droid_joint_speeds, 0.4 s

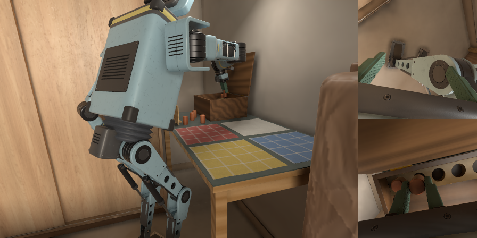R joints 113 9 -93 61 -106 86 -91, 646 -79 925, 22 -16 -96, -58 -82 0, 26. L joints -17 13 -3 83 -120 34 -28, 93 234 463, 24 -43 -87, 9 -88 46, 110. Torso joints 426. Base. Camera -558 -711 1073, 72 65 -24, 66 -75 -6

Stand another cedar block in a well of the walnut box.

[-0.02, 0.00, -0.01, -0.01, -0.01, -0.02, 0.00, 0.85, 0.00, 0.00, 0.00, 0.00, 0.00, 0.00, 0.00, 0.00, 0.000, 0.000, 0.000, 0.000]
